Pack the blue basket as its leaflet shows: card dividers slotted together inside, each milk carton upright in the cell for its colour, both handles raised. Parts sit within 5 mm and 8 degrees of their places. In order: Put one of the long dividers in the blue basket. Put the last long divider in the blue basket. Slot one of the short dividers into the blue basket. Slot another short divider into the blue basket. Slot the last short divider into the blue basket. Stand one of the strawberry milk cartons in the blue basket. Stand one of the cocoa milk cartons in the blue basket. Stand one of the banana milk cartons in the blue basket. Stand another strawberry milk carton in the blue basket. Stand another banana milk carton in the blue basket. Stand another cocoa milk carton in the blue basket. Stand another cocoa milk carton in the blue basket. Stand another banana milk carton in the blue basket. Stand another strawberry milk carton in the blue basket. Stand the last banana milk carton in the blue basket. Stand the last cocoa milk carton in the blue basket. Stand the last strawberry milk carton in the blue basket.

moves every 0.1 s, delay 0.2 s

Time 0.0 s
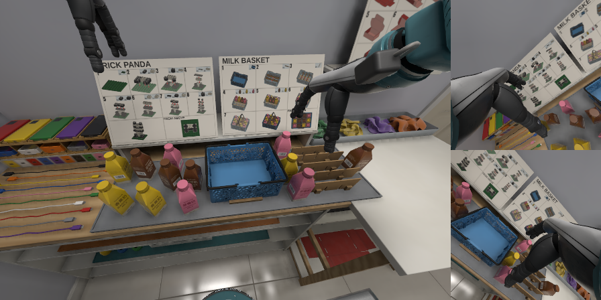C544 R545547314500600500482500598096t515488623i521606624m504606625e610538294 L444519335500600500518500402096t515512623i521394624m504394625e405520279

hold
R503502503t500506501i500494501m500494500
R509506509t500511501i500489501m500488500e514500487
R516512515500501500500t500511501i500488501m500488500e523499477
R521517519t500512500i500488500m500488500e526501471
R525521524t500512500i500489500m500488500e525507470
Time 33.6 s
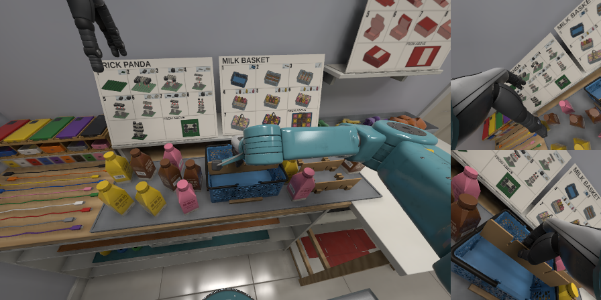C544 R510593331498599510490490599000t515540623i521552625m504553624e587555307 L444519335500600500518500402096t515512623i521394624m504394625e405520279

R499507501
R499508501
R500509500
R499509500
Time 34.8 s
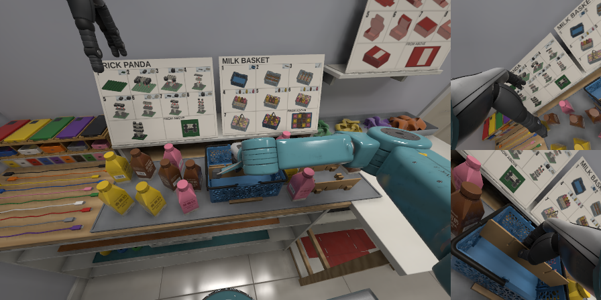C544 R510600331498599510490489599000t515540623i521552625m504553624e587558307 L444519335500600500518500402096t515512623i521394624m504394625e405520279

R500503500
R500504500
R500505500
R500506500
R500507499
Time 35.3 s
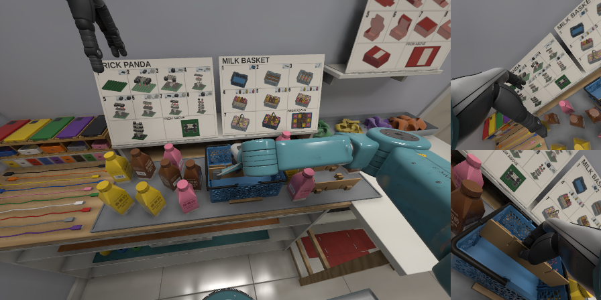C544 R510602331498599510490490599000t515540623i521552625m504553624e587559307 L444519335500600500518500402096t515512623i521394624m504394625e405520279

R500508500
R500508500
R500507500
R500506499
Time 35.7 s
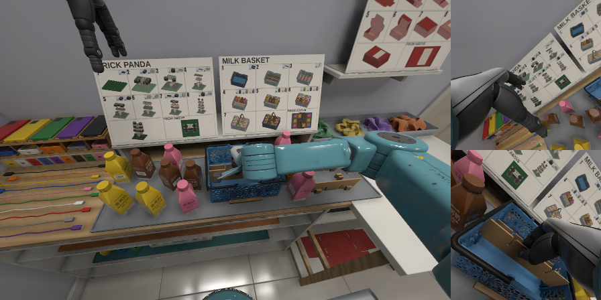C544 R510605331498599510490490599000t515540623i521552625m504553624e587560306 L444519335500600500518500402096t515512623i521394624m504394625e405520279

R500504499
R500503499
hold
hold
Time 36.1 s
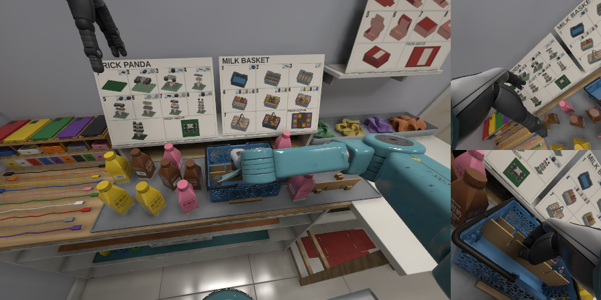C544 R510607331498599510490489599000t515540623i521552625m504553624e587562306 L444519335500600500518500402096t515512623i521394624m504394625e405520279

hold
R501501501
R501502501
R501505500
R500507500
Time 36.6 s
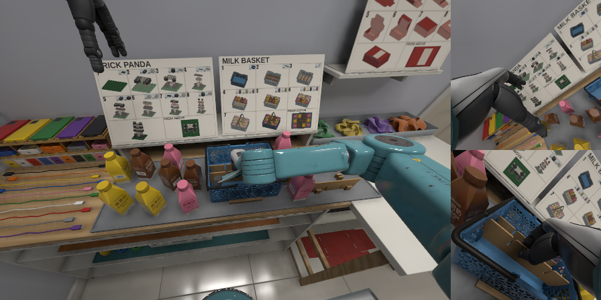C544 R511607331498599510490490599000t515540623i521552625m504553624e587562306 L444519335500600500518500402096t515512623i521394624m504394625e405520279

R500508500
R500508500
R500508500
R500508500
